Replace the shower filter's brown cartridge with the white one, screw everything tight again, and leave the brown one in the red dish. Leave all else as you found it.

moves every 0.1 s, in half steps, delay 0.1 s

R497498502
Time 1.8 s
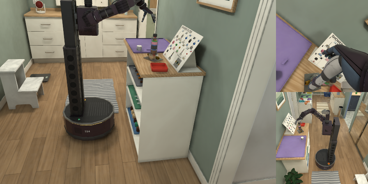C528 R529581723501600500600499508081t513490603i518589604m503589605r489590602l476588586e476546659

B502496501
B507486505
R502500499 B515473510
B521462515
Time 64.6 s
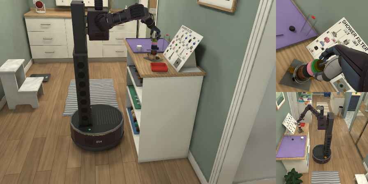C528 R542610691500600500596500526040t513513605i520565605m505566605r492534555l482533549e505546622

R500500504497630499500e497396655
R503498501497630499500t500505500i500495500m500495500e477398671
R503496498497634499500e478438654
R502494499497610499500t500512500i500489500m500488500
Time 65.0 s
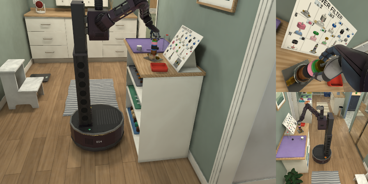C528 R542610691500600500582500442036t513515605i520563605m505563605r492534555l482533550e503529653

R498496501497560499500t501513497i499494499m500494498r500500499l500500499
Rt502526491i498488497m500488495r500500498l500500498
R496500500500500500500t505540479i497482493m499481490
R497498502500476500500t504535484i498485495m499483493r500500497l501500498
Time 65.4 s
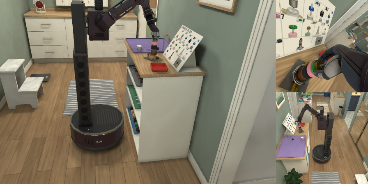C528 R542610690500600499554499416023t513521604i520557605m505558605r492534554l482533549e504530659

R497498499500430500500t504538480i498482493m499481491l501500498e490486453
R496498500500390500500t504538479i498481492m500480490r500500498
R495500498501372502500t502533484i499484494m500483492r500500498l500500498e496516378
R494500501501368502500t501529487i499487495m500485493r500500498l500500498e511568343
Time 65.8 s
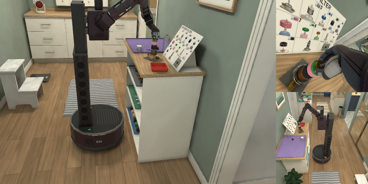C528 R542610691501600499589499454021t514523604i519556605m505558605r492534552l483533547e502529644

R495500498500370500500t500526489i499489496m500487495r500500498e509600337
R496498497502376499500t500521492i498491497m500489496r500500498l500500498
R497498499500386500500t499519493i499492498r500500498
R497498499500396500500t499518494r500501498l500501499
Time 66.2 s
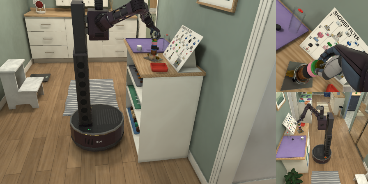C528 R542610692500600500592500539022t514523604i520557604m505559605r492533549l482533544e502544619

R499500498502404499500t499520493i499490498m500488496l500501499e487528461
R500498500502410499500t500524490i498488496m500486494
R500498500502412499500t500525489m500485494r499501499l500501499
R502500499502406499500t501528489i498485496m499482494
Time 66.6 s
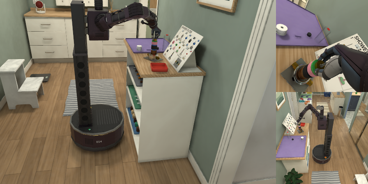C528 R541610692501600499550500587022t513523604i520556604m505559604r492534548l482534543e501551613

R502498499503398501500t501530488i498485496m499482494
R502498499501390502500t501531487i498484495m500481493r500501499e539550538
R502500499501380502500t500528488i498486495m501483493
R502500499503396501500t499523492i499488497m501486495
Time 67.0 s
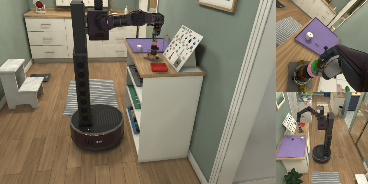C528 R541609692500600500481500598021t513523604i520556605m505559605r491535547l482535543e509562619

R500500500503438501500t499519494i499491498m499488496r500501500
Rt499516495i499493498m499490497
R499500503t499513496i498495498m499491497
Rt499510498i499496499m500493498
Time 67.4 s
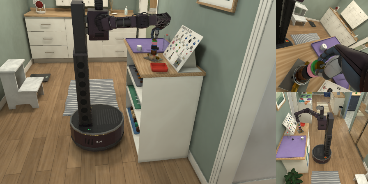C528 R540609692500600502446498584023t512522604i520556605m505559605r492536547l482535543e512564624

Rt499506499i499498500m500495499
R499500503500502500500t500503500i500499500m500498500
R499500503500510500500t500500499i500501500m500501500e497492495
R499500503497548499500t500498500i500503500m500503500e479480466
R499500503497592499500t500496500i500505500m500505500
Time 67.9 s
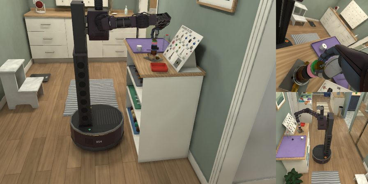C528 R540609692500600501451499587026t512521604i521557605m506560606r492536547l482535543e510562622

R497498502500612500500t500491500i500508500m500508499r500500502l500498502
R495498503502614499500t500493500i499508500r500499503l500499504e455450452
R496498505502606499500t500496500i499505500m500503500r500497504
R497496506502592499500i500501500m500499500r500498505l500500502
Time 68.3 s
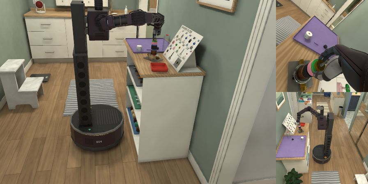C528 R542610692500600500523500597041t512513604i520566605m506568605r492536549l482533545e502553613

R497496506502586499500i500499500r500500503l500500501e482452505
R496498505500588500500r500500503l500500501e499486507
R499500503500596500500e515508515
R504498503502606499500r500500502l500500501
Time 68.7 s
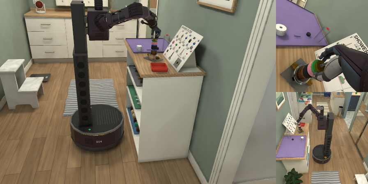C528 R541610692500600499581500559040t512513604i520566605m506566605r492534554l482534547e502548615

R503498505501616497500r500500502l500500501e528472571
R501498506499624498500l500500501e526444607
R498500505497628499500l501499502e509412639
R501500502497630499500t500505500i500495500m500494500l501499502e484396665
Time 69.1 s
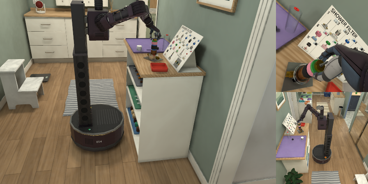C528 R542610691500600500600500492040t512513604i520566605m506566605r492534555l481534548e506538634

R502496499497630499500m500490500e476420662
R502494499499624498500t500510500i500490500m500488500
R500496500499582498500t501506499i500497499m500497499
Rt501508498i499497499m499498498r500500498l500500499
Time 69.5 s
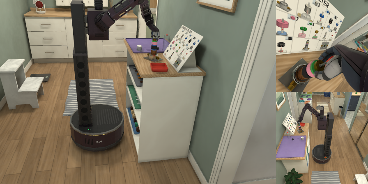C528 R542609690501600499560499420027t512519605i520559605m506559606r492534556l482533550e504529657

R498500501t501512498i499495499m499495498
R497498502500490500500t501512497m499494498r500500497l500500498e496494500
R498498501500448500500t501513497i500494499m500493498l500501498e489486472
R497500502500404500500t501513497i500494499m500493498
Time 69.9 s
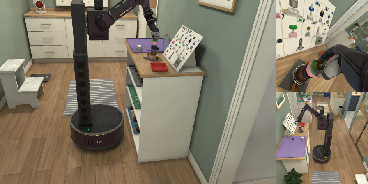C528 R542609690501600499559499419024t513521604i519557605m505558605r492534553l482533548e503528657

R496500500501378502500t500515496i499493498m500493498r500501498
R495500503501370502500t500516496m500492498l500500499e507550356
R495500503500368500500t500517495i499492498e514598332
R496500500502374499500t500517495i499491498m500490497
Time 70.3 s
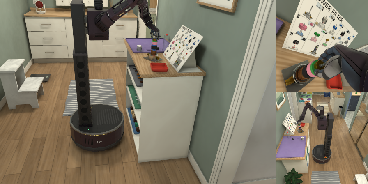C528 R542609691500600499599500489023t513522604i520557605m505558605r492535551l482533547e504536631

R496500497502382499500t501518495
R496502500500392500500t500520494i499490497m500489496r500500499
R497502499500402500500t500521493l500501499
R498500501502408499500i498489497m500488496
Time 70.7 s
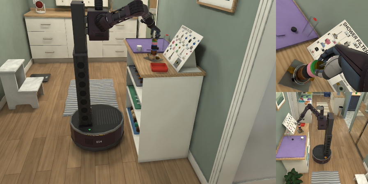C528 R542609692501600499578500563023t513522604i520556605m505558605r492535551l482533546e501546615

R498500501503412501500t501523492r500501499l500501498
R500500500501410502500i498488496m500487495r500501498e517550493
R500500500501402502500t502525491
R500500500501396502500t501524491r499500498l500500499
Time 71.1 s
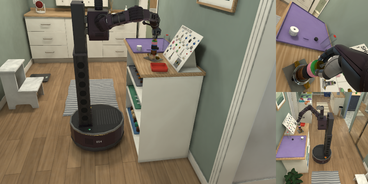C528 R541609692501600500526500597022t512522604i520556605m505558605r492536549l482534544e504556613

R500500500501386502500t501522493i498490497m500488496
R500500500501384502500t500516495i499492498m500491497r500500499e546530570
R500498500501422502500t500505499i500497499m500497499
R499498503500476500500t500499500i500501500m500501500r501500501l500500501
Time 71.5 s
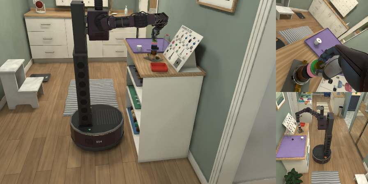C528 R541609692500600501453499588023t513522604i520556605m505558605r491535548l481534544e511563624

R497500502498546501500t500497500i500503500m500503500
R497500502498596501500t499495500i500505500m500505500
R497498502500614500500t500491500i500509500m500508500r500500502l500500501e453462437
R496498505502612499500t500494500i499509500m500508500r499500503l500500502
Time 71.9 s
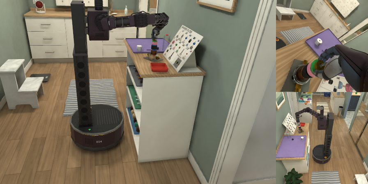C528 R541609692501600500496500600034t513516604i521562605m505564605r492535549l481534545e506559615

R496498505502606499500i499505500m500503500r499499503l501499504
R497498506503596501500i499500500m500499500r499500503
R496498505503588501500i500498500l500500502e486454508
R497498504500590500500r500500502l500500501e503490510
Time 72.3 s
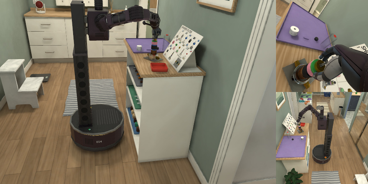C528 R542609692501600500554499584041t513513604i520566605m505567605r491535553l482534548e500548613

R499498503500600500500l500500501e516504521
R504498503500610500500
R503498505499618498500r500500501e529464580
R502500508499626498500e521428619
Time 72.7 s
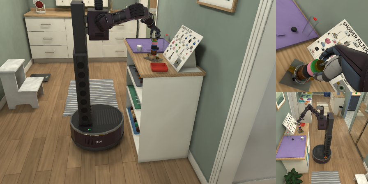C528 R542609691500600500595500530040t513513604i520565605m506566605r491535554l482534549e505546622

R500500504499630498500r500499501e500400651
R501498502497632499500t500505500i500495500m500495500l501499501e481402667
R501496497497632499500e480438653
R500496500497616499500t500512500i500489500m500488500e488474619
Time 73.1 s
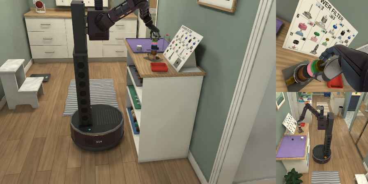C528 R542610690500600500577500436034t513516604i520562605m506562605r491534555l482533550e503529651

R498496501497570499500t500509499i500496500m500496499
Rt502524493i499489497m499489496r500500498l500500498
R498500501500502500500t505540479i497481492m499480489
R497498499500484500500t506541477i497479492m499478489r500500497l501500498
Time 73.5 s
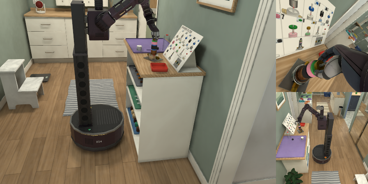C528 R541609690500600499554499416024t513522604i520557605m505559605r491534554l482533549e503528660

R497498499500440500500t504534483i498483494m499482492l501500498
R497496499500396500500t504536481m498481491r500500498e485484424
R496498500501372502500t503534482m498481492r500500498l500500498e496512378
R494498501501368502500t502531485i498485495m500484493r500500498l500500498e514566341
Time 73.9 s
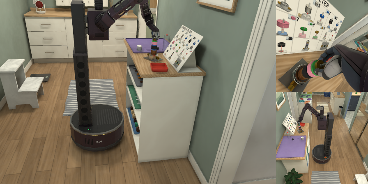C528 R542609691500600499587499450021t515523604i520556605m504558605r492534552l483533547e502528646

R495498498502370499500t500525489i498488496m502487495r500500498e513598330
R496498497502372499500t499520492i498490497m502489496r500500498l500500498e498600352
R495498498501382497500t498518494i499491498m501490497r500501498
R496498500501392497500t498516495i499492498m500491497r500501498l500501498
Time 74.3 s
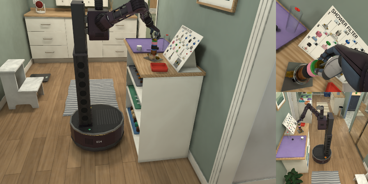C528 R542609691500600499594500535022t515523604i520557605m505558605r492533550l482533545e502545618

R497498499502402499500t498517495
R497498499500406500500t499518494i498491498m500489496r500501499
R499498498502410499500t500519493i499491497r500501499l500501499
R499498498500404500500t500521492i499490497m500487495
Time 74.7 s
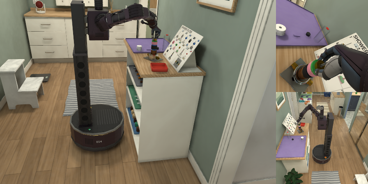C528 R541609692501600500545500589023t513523604i520557605m505559605r492535548l482534543e501552612

R499498498501398502500t501524491i499488496m500486494r500501499
R500498500501390502500t501527489i498486496m499484493l500501500e537544537
R500498500503380501500
R500496500503392501500
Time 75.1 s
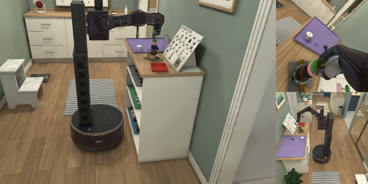C528 R541609692500600500483500599022t513523604i521556605m505559605r492536547l482535543e509562619

R501498502503436501500t501525490i498488496m500485494
R499498503500476500500t501524491i498489497m500486495
Rt501522492i498490497m500487495
Rt500520493i498491497m500488496
